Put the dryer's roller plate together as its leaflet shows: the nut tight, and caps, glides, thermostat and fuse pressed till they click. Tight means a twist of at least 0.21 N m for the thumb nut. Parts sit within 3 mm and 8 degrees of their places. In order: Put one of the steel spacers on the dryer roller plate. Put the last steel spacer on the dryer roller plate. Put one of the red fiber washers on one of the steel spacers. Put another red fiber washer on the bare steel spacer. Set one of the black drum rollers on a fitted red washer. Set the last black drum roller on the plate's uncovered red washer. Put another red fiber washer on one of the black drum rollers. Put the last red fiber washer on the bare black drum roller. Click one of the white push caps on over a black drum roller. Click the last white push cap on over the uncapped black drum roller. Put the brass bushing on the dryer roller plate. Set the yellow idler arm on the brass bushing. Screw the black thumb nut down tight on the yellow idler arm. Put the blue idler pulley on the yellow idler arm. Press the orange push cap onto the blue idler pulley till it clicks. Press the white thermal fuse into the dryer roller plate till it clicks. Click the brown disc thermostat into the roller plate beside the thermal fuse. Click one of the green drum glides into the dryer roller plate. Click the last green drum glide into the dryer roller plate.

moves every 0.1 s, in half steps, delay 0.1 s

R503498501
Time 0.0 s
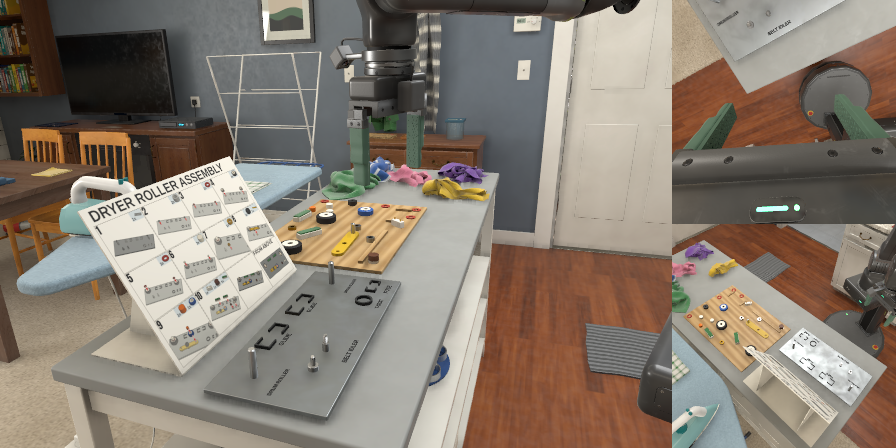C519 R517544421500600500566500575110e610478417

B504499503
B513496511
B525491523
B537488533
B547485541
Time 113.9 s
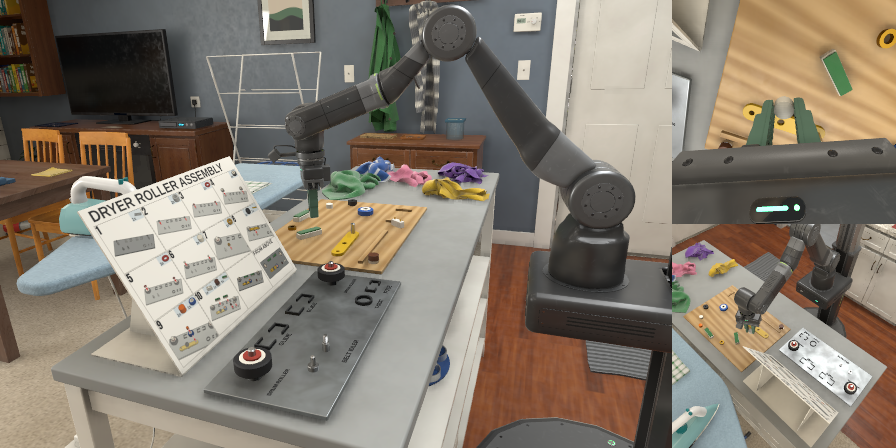C519 R483600548500600501486499599021e557497515

R484498373
R482498375
R483498377
R485498377
R487498377
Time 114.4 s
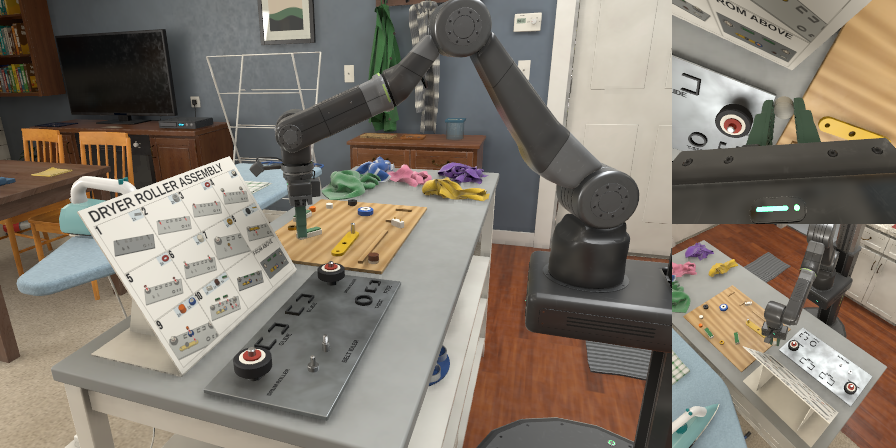C519 R478599513500600501486499599021e557495498

R487498377
R486498375
R484498375
R484500375
R485500377
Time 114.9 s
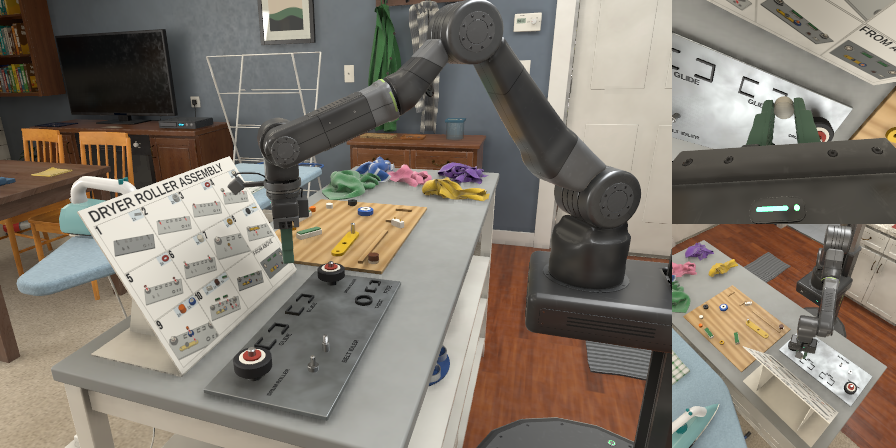C519 R473599478500600501486499599021e556498482

R485500377
R485498377
R484498375
R485498377
R487498381
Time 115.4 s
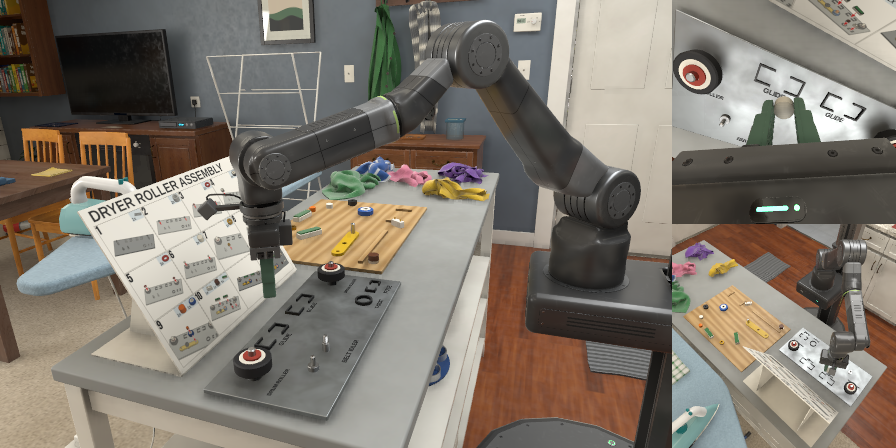C519 R468600443500600501486499599021e553507464

R488500387
R489504399
R492520432
R497534468
R501524490
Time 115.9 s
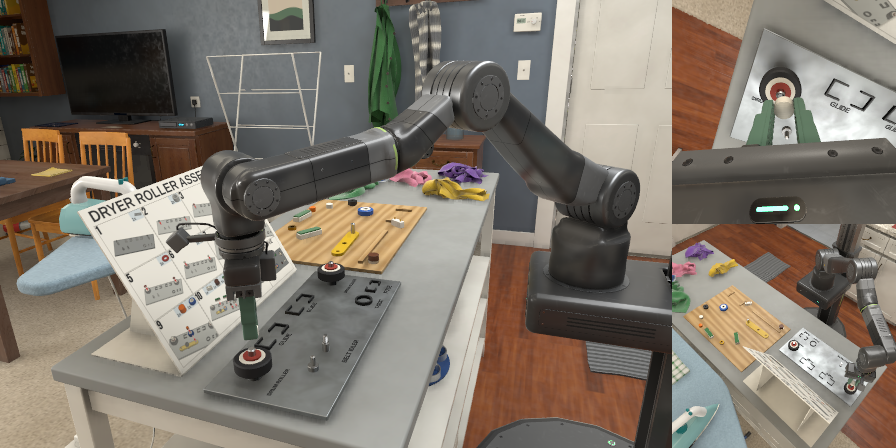C519 R465603417500600501486499599021e549521449

hold
hold
R502498502
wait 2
R502498504
hold
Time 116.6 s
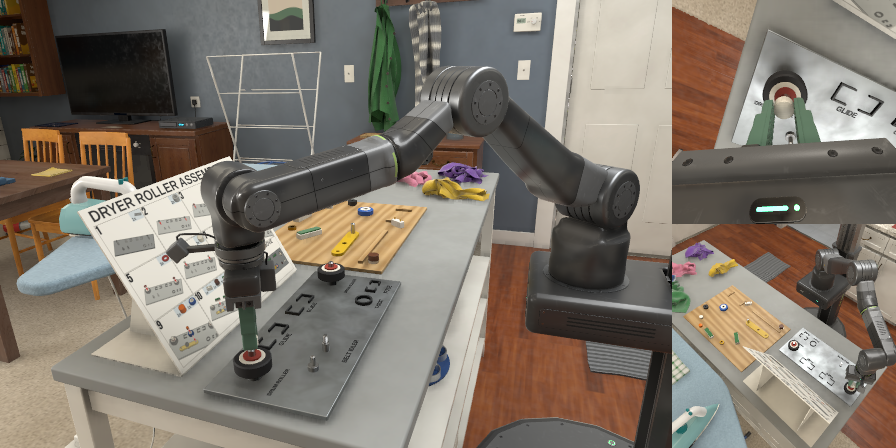C519 R465605417500600500486500599021e548522448

R502498504
hold
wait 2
R504500500
R504504500
R502508502
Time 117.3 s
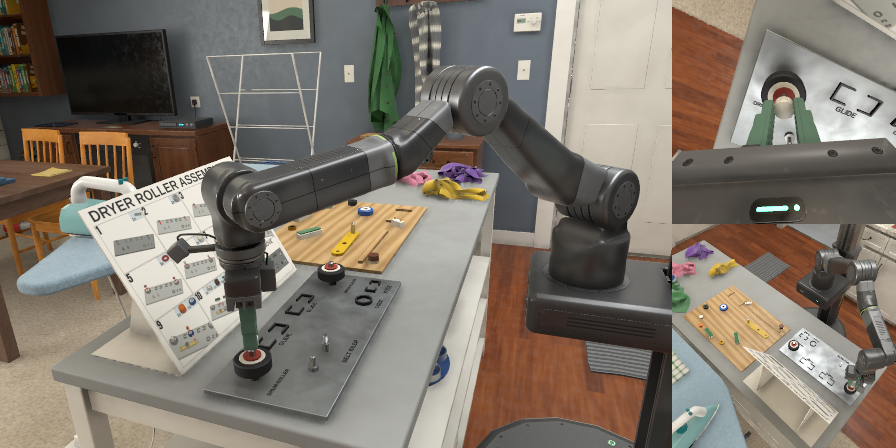C519 R465606417500600500486500599021e548522449

R502508502
R502508500
R502508500
R502508502
R502508502
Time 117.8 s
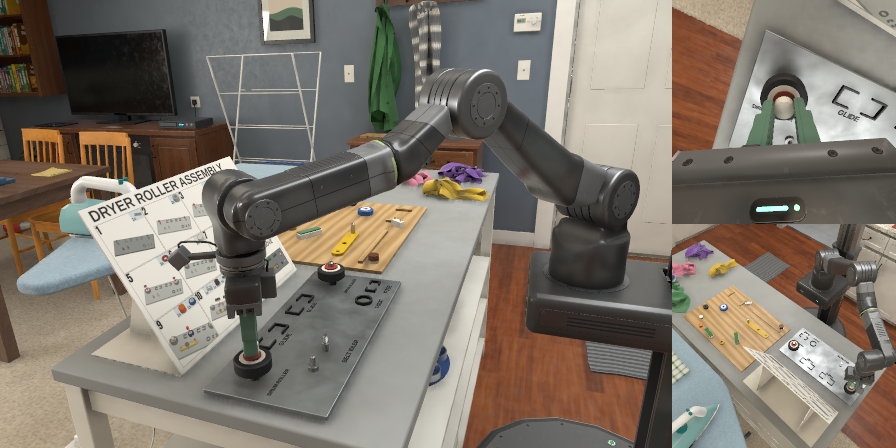C519 R465608417500600500486500599021e548523448

R502506500
R502508500
R502510502
hold
hold
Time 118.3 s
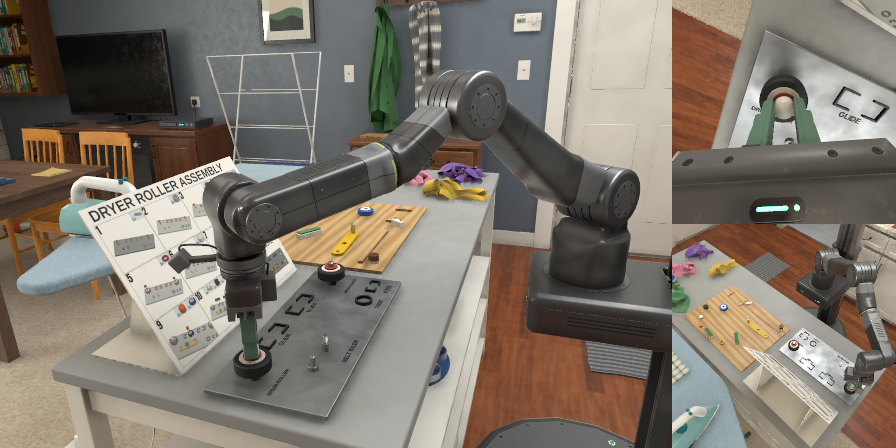C519 R465609417500600500486500599021e548524448

R502502500
R502500500500500500515
R502498500500500500514
hold
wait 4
R504498502
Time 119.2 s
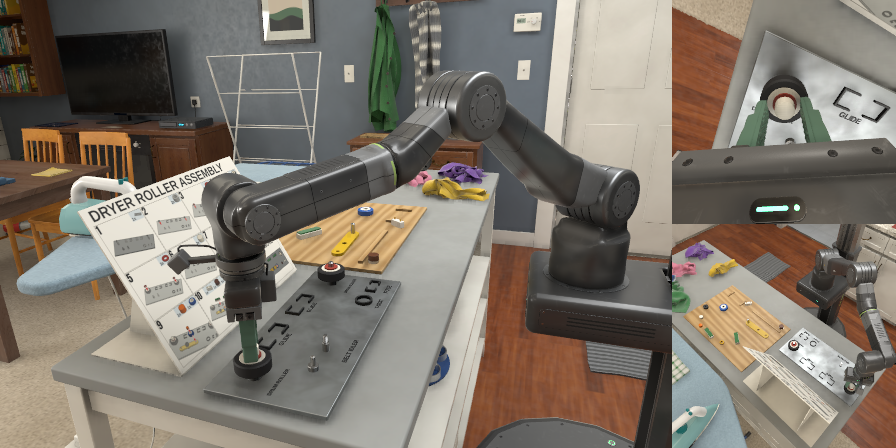C519 R465609417500600500486500599035e548524448

hold
hold
R502478502
R502458502
R502450502
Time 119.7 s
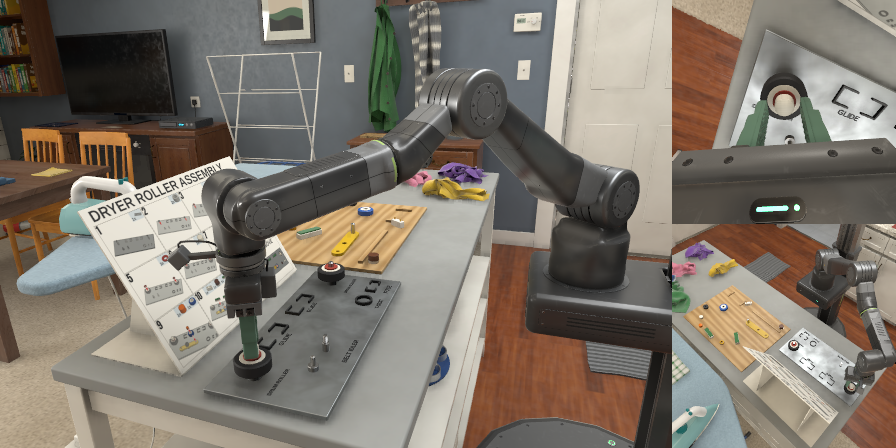C519 R465606417500600500486500599035e548523448

R502456502
R502472500
hold
hold
R502498502
B500499500
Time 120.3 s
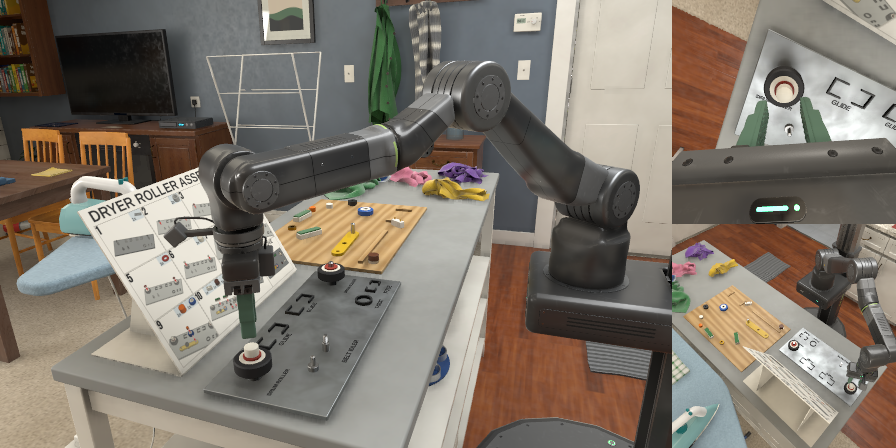C519 R465599417500600500486500599035e549521449

B500491500
B500476500
B499461500
B499452500
B499450500
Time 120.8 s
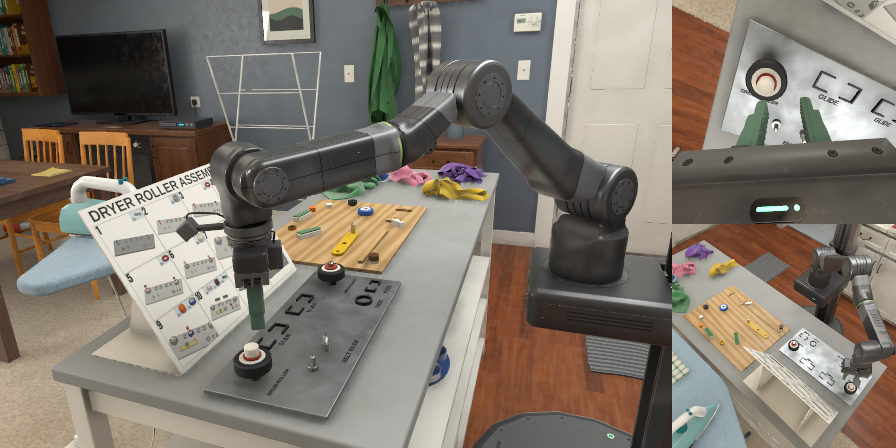C519 R468599426500600501486500599035e553520458

B499455500
B499466500
B500482500
hold
hold
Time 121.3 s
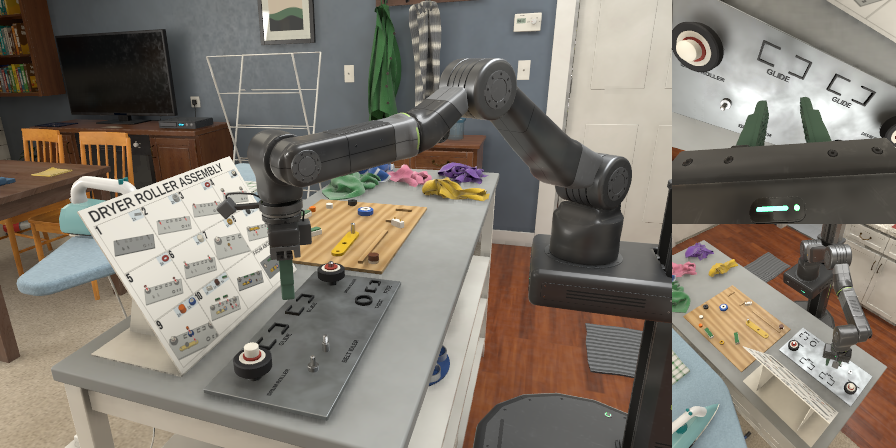C519 R477599446500600500486500599035e561521477

hold
hold
hold
hold
hold
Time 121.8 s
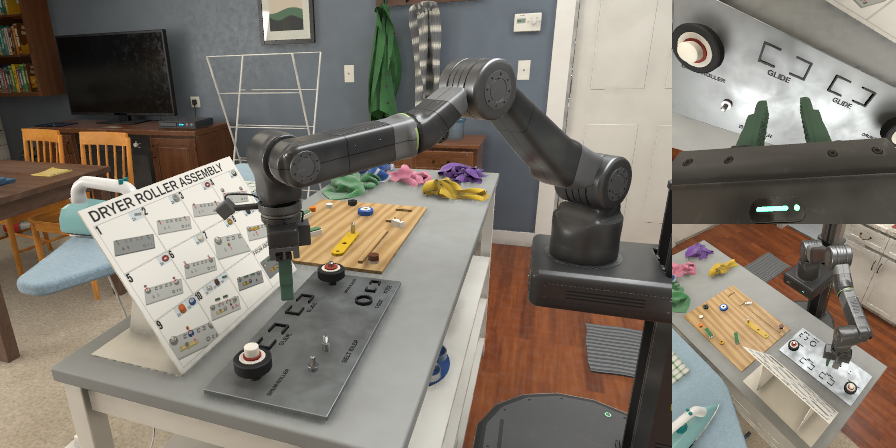C519 R476599445500600500486500599035e561521477

R505498528500500500505
R507498558
R508496586
R509498602
R513496617
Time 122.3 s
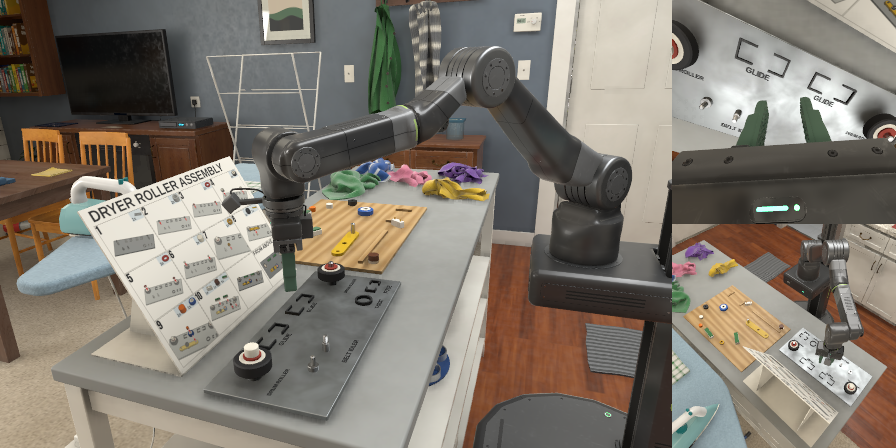C519 R477599456500600500486500599040e562515483

R516496625
R514496629
R512496627
R512496627
R514498627
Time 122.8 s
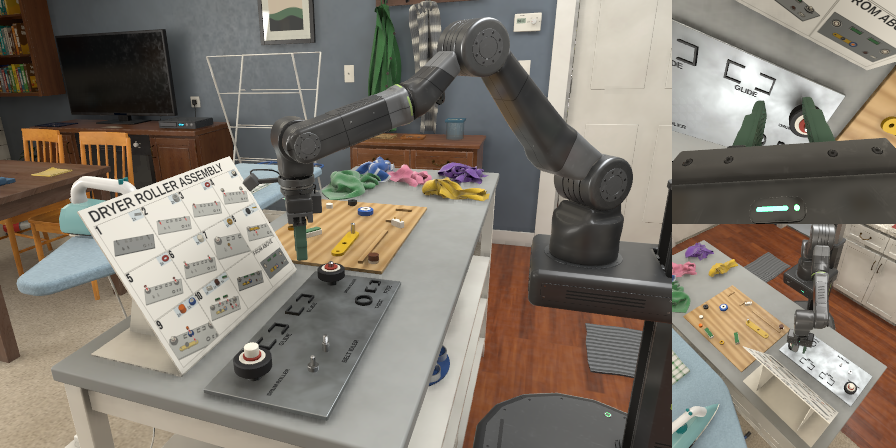C519 R480599490500600500486500599040e564503500

R514496627
R512496627
R512496627
R512498625
R512498625
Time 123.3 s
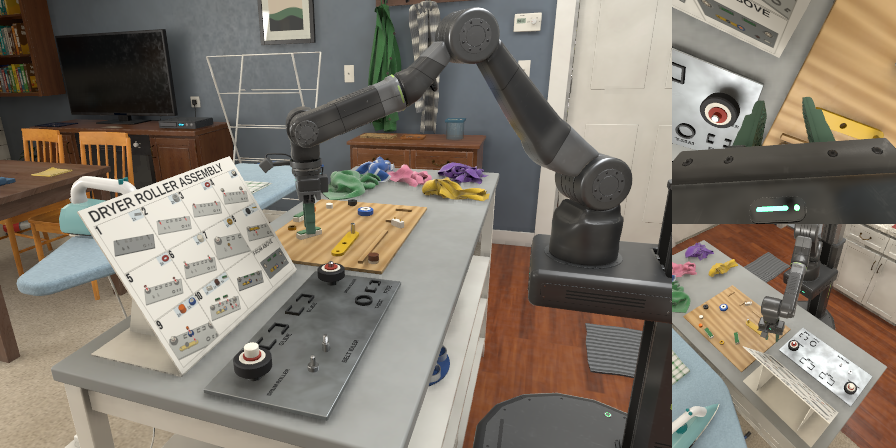C519 R483599525500600500486500599040e565499517

R512498627
R514500629
R514502627
R514500627
R514498627
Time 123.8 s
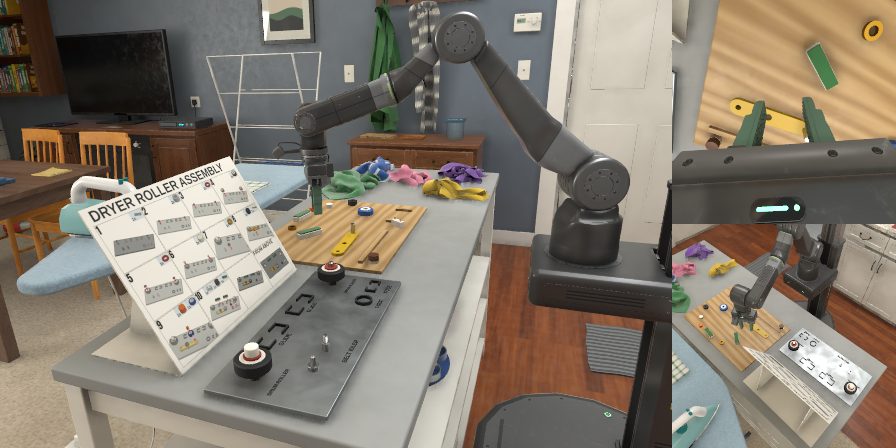C519 R486599561500600500486500599040e564500534

R514498625
R512498625
R512498627
R512498627
R512498627
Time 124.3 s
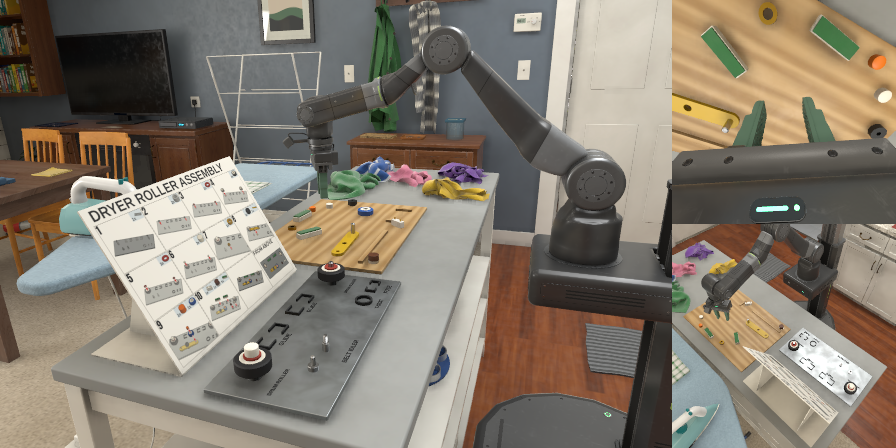C519 R489599596500600500486500599040e563506552

R512500625
R511510619
R510522608
R507542572
R505554534
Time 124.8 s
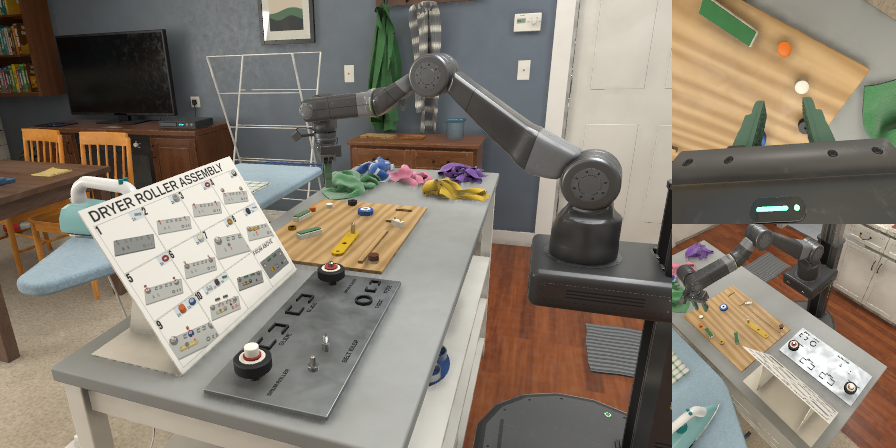C519 R491602630500600500486500599040e560521571

R501536508
R502510500
hold
hold
R500498498
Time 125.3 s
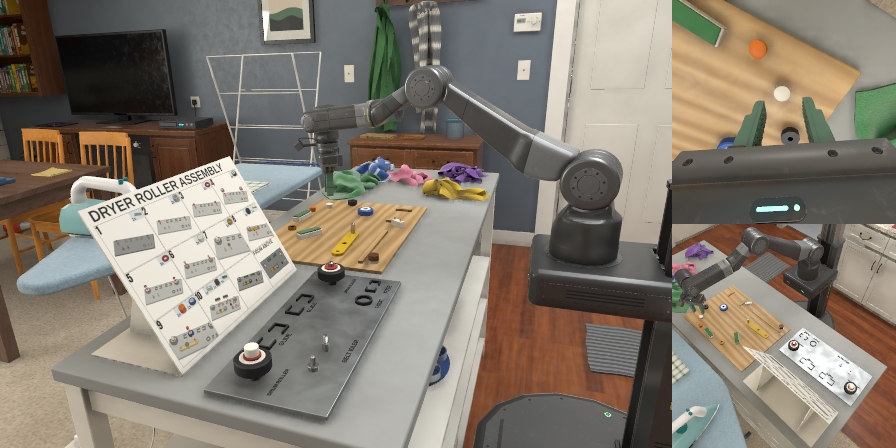C519 R492609634500600500486500599040e558526575

hold
R500508498
R500524496
R499534494
R500532496
R502526498
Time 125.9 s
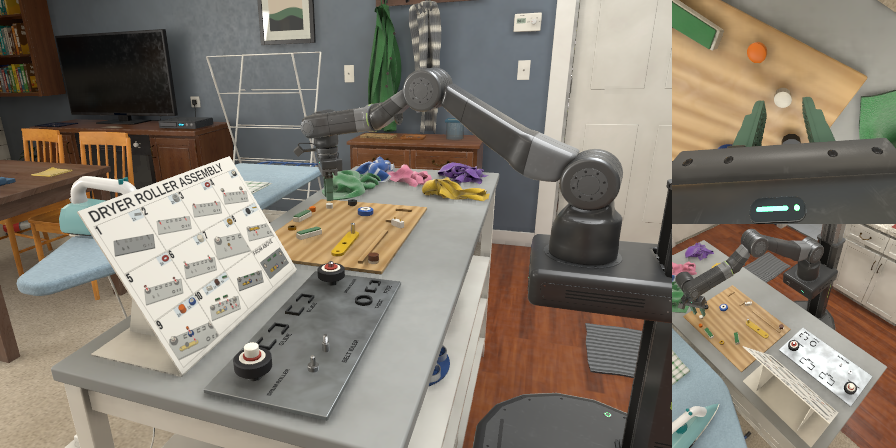C519 R491614634500600500486500599040e557528575

R502522498
R502514498
hold
hold
R502496498500500500460
